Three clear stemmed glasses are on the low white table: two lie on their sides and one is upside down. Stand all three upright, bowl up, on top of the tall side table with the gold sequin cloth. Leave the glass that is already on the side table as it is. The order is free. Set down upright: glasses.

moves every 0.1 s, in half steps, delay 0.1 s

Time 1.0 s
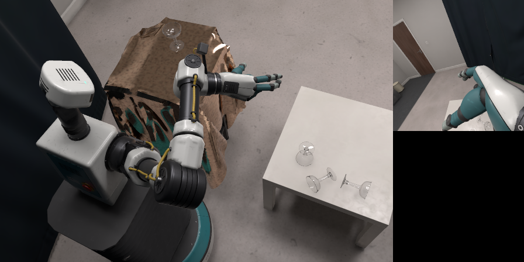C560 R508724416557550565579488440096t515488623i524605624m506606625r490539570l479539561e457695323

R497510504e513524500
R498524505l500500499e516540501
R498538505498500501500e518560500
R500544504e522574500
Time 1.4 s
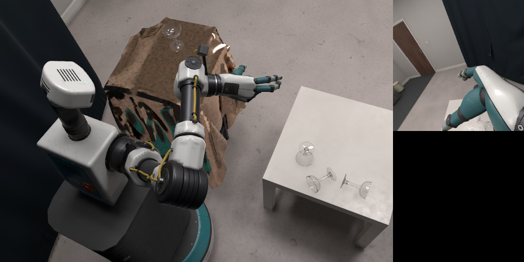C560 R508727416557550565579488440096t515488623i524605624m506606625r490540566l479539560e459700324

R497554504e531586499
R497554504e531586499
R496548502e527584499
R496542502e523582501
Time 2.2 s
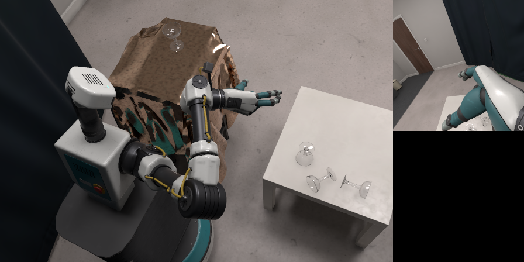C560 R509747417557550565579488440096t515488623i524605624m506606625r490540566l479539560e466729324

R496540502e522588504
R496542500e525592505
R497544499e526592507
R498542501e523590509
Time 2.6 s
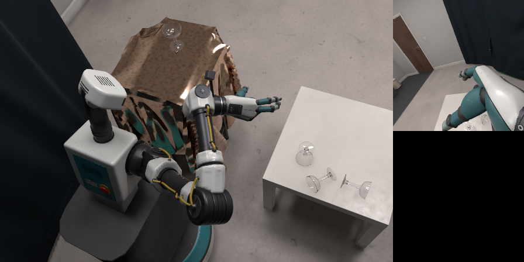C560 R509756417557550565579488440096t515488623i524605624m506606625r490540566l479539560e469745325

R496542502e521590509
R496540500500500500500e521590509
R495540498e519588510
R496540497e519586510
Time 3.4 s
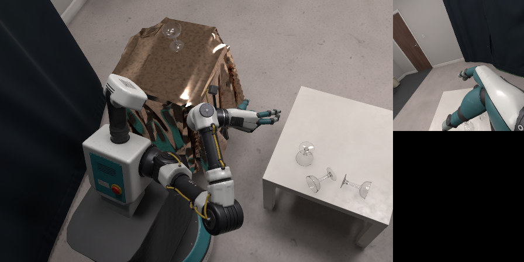C560 R509773417557551565579488440096t515488623i524605624m506606625r490540566l479539560e471774326

R494496497502500499500e498520501
hold
hold
hold
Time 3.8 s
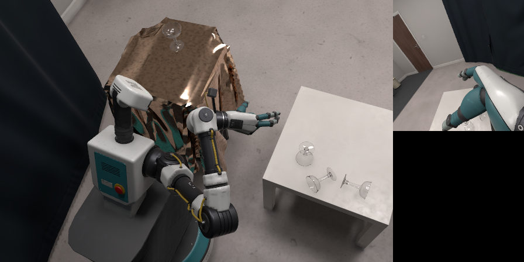C560 R508773416557550565579488440096t515488623i524605624m506606625r490540566l479539560e469776326

hold
R507508501505510506500t500504501i500494501m500495500
R518520500514518513500t500512501i500485501m500488500
R530532502520528521500t500511501i500486501m500488500
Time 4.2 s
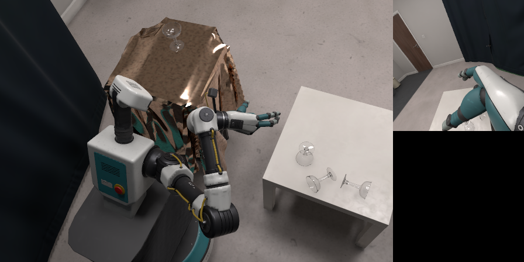C560 R510775416558550564577491437096t515490624i524602625m506603625r490540566l479539560e471776327

R538542503525534525500t500513500i500489500m500488500
R544548502528542528500t500512500i500489500m500488500
R546552501528544528500t500513500i500489500m500488500
R546554501528546528500t500502500i500501500m500497500
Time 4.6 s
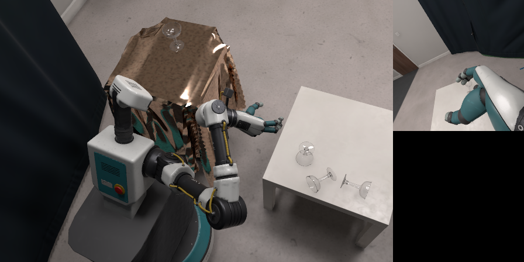C560 R518783416564549559560516421065t515506624i524585626m506587625r490540566l479539560e478776335

R544556502530546527500t500512499i500496499m500495499r500501499l500500499
R543556500530546527500t500504500i500497500m501495500r500501500l501500500
R543558500529546525500i500496500m500495500
R543560500529548525500t500509500i500495500m500495500r500500499
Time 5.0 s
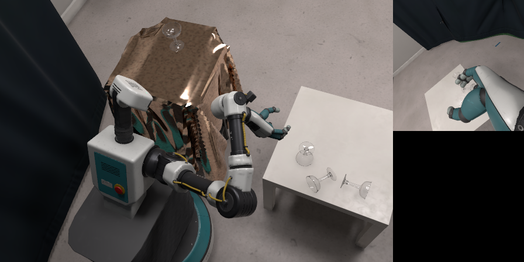C560 R527795415572551548529541413049t515515624i524580625m506580625r490541566l479539559e486779342

R541562501528548524500t501523496i499489499m500490498r500500497l500500498
R540562499528548524500t500499500i500499500m501500500r500499500l499500500
R540564499528548524500i500503500m500503500r500500501l500500501
R542564498528548524500m500506501
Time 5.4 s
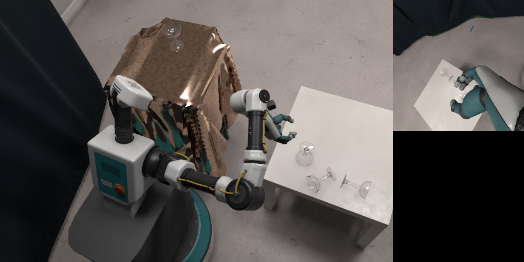C560 R536808415577555534493559420034t515525623i523574625m507575624r490540565l478539559e492785348

R539566497527548522500
R539566497529550521500i500501500
R537568497529550521500
R538568496528550519500
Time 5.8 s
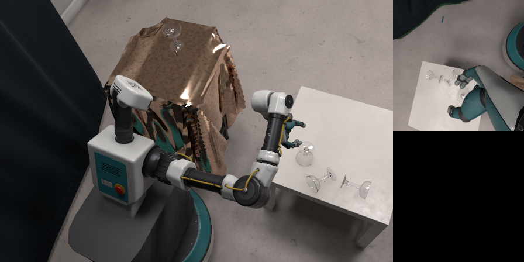C560 R544822414577561519460569440048t515515624i523578625m506579625r490540566l479539560e496792351

R537570494528550519500
R537570492528550519500
R535572493528550519500
R535572493528550519500
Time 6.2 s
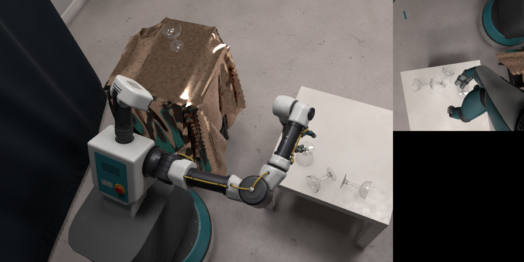C560 R552836412572569506435571472048t515515624i523578625m506579625r490540566l479539560e499802354

R534570491525550518500e505520506
R533572490527550517500e506526508
R532570488526552516500e504524507
R530572489529552516500e503522505
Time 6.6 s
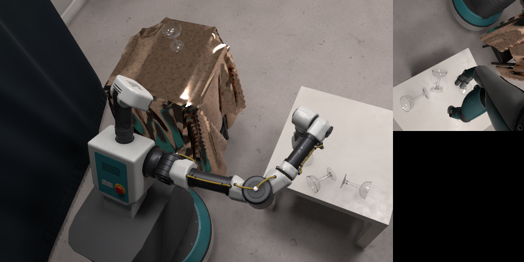C560 R559851411564577496423564508049t515515624i523578625m506579625r490540566l479539560e500806355

R529574487527550517500e504512507
R529574487529550516500e504506507
R527574486528550515500e503506510
R525576487528552515500e503506510
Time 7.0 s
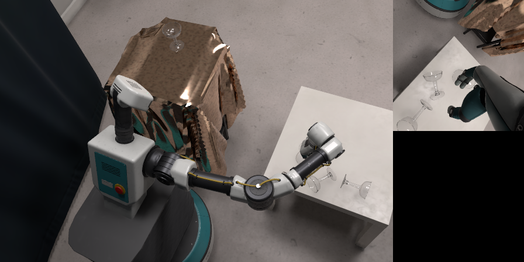C560 R565867409551585490426550546049t515515624i523578625m506579625r490540566l479539560e501808356

R521578489528550515500e505506513
R519578492528548515500
R515572494527544513500
R509560495523536510500
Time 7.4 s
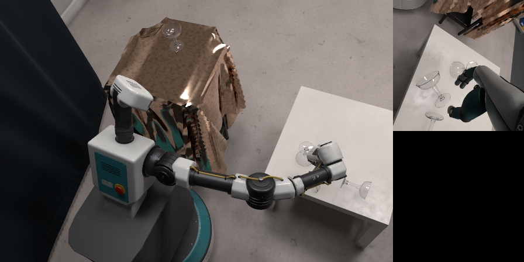C560 R570883407539592491443532576049t515515624i523578625m506579625r490540566l479539560e502809359

R504548498519528506500
R498526501
R496508500504506500500
hold
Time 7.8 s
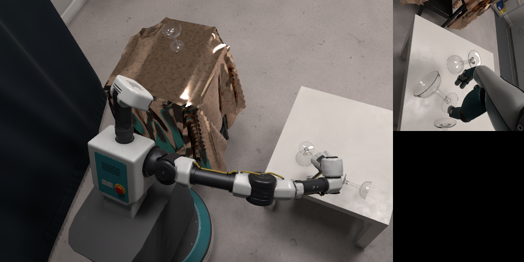C560 R571892407534594494455521587049t515515624i523578625m506579625r490540566l479539560e502810361

hold
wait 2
R502478495501500497500
R507464492502502495500
R503460492
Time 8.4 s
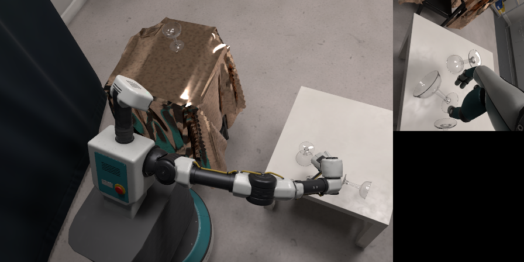C560 R572890407535594495456521587049t515515624i523578625m506579625r490540566l479539560e502810360

R494470497497502495500
R487476498495500496500
R485478497494498497500
R483482493493498499500
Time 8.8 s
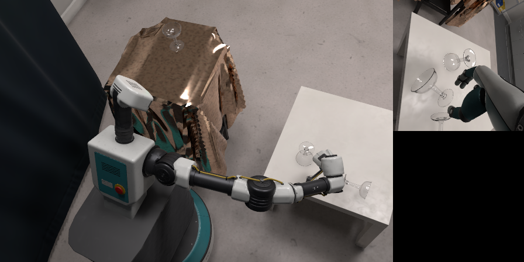C560 R573886406538592493457524587049t515515624i523578625m506579625r490540566l479539560e500813356

R482486496
R483494498496498502500
R483506498500498504500
R485520501505498506500
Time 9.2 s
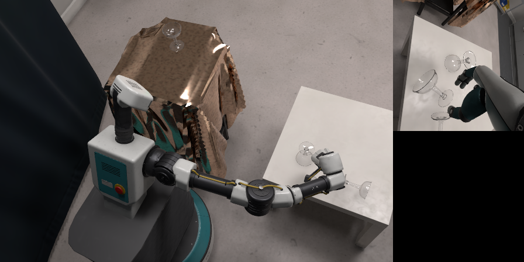C560 R571885406537592491456526586049t515515624i523578625m506579625r490540566l479539560e500814355

R484530504511500508500
R488522504
R491506500
hold
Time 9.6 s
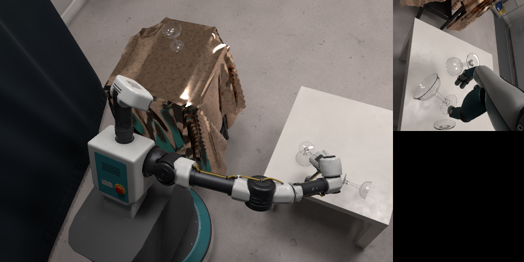C560 R569890407533594495455521587049t515515624i523578625m506579625r490540566l479539560e501812358

hold
hold
hold
R502480490499500498500
R510466484495502496500
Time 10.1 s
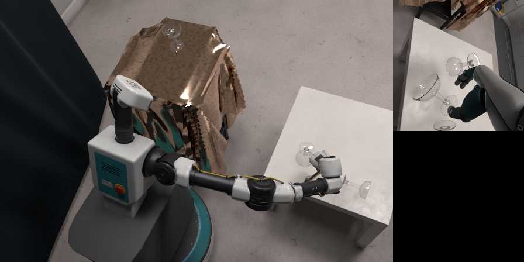C560 R570890407534594495454521587049t515515624i523578625m506579625r490540566l479539560e501812358

R508462485495502494500
R496472493493500495500
R489480497494500497500
R487482500494500497500
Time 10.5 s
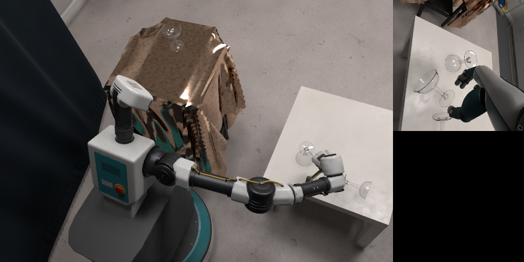C560 R572885405537593491456526586049t515515624i523578625m506579625r490540566l479539560e500813356

R487492500497500499500
R487502500501500502500
R485520501505498506500
R485530506511498508500
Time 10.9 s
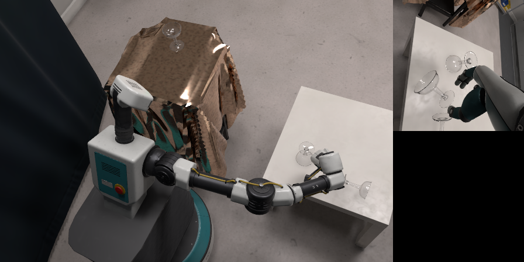C560 R570886406536593491455525586049t515515624i523578625m506579625r490540566l479539560e500813356

R488524504
R492508502505500502500
hold
hold
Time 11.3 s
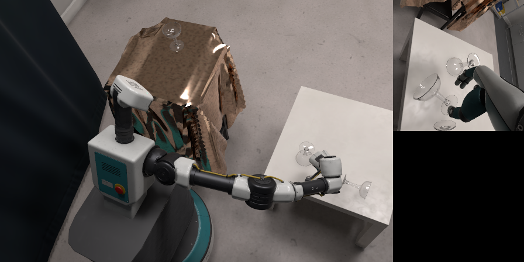C560 R570890407533594495454521586049t515515624i523578625m506579625r490540566l479539560e501811358

R494494497
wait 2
R495502496
R497514495
R498528492
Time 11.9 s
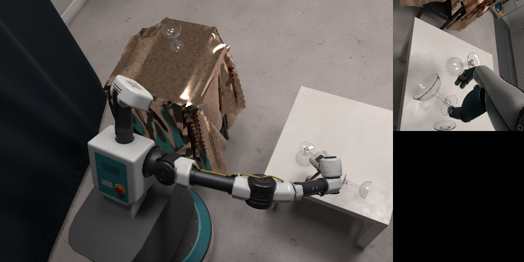C560 R570892407533594495454520586049t515515624i523578625m506579625r490540566l479539560e502811360

R498534492
R498534492
R498530492499502498500t500505500i500495500m500495500
R499522494
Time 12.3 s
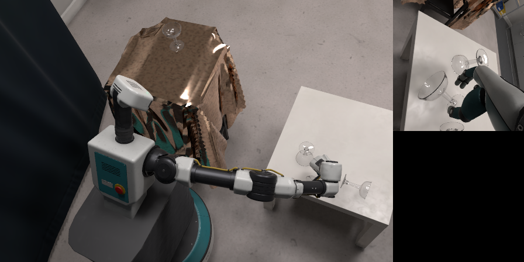C560 R571900406533594495454521587047t515516624i523578625m506578625r490540566l479539560e503811365

R500516496t500505500i500495500m500495500
R500514496t500504500i500495500m500495500
R498512496t500504500m500496500
R496510497t500502500i500499500m500499500l500500499
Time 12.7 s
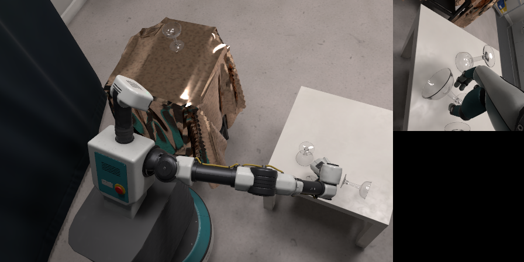C560 R571904405533594494455521587034t515522624i523571625m506571625r490540566l479539560e504812368

R496508497t500508498i500496499m500497499r500500498l500500498
R498508496t500502500i500499500m500499500r500500499l500500499
R498508496t500507498i500496499m500496499r500500498l500500499
Rt500500501i500500501m500500501r500500501l500500501
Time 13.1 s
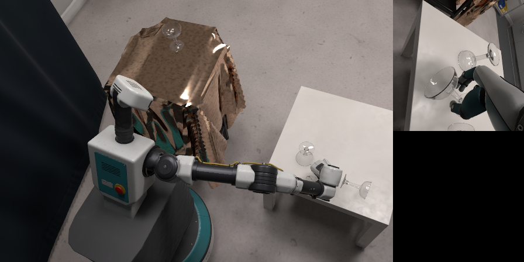C560 R572907405533594495455521587027t515526624i523568625m506569625r490540565l478539559e504813371

Rt500497501i500501501
Ri500502501m500502501
Rt500504500i500494500m500495500
hold
Ri500494500m500495500
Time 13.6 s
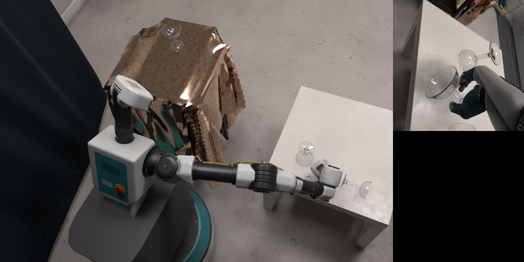C560 R572907405533594494455521587025t515527624i524566626m506567625r490540566l478539559e504813371

Rt500504500i500494500m500495500
Rt500503500i500494500m500495500
Rt500503500i500494500m500495500
Rt500499500i500498499m500495500
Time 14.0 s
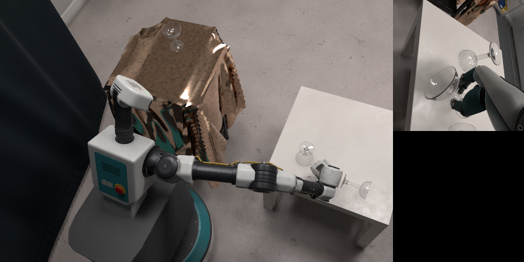C560 R572907405533594494455521587014t515531624i524559626m506561625r490540566l478539559e504813371

Rm500495500
Rt500507498i499495498m500498498
Rt501515496i499493498m500497498r500500497l501501498
R495490498502498499500t501521494i498490498m499495497
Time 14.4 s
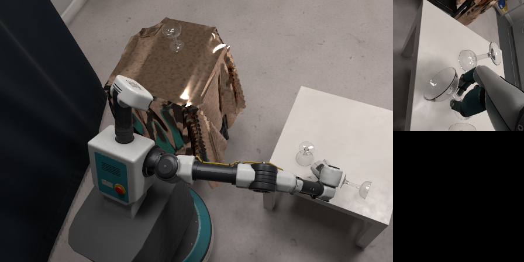C560 R572907405534594495455521587012t515530624i524558625m506558625r490540566l478539559e504813371

R495476498504498503500t502518494i498491497m499493497r500500497l501501497
R495456498505496506500i498490497r500500497l501500498
R496432500505496509500t502516495m500492496l500500498
R494420501503496510500r500500497l500500498
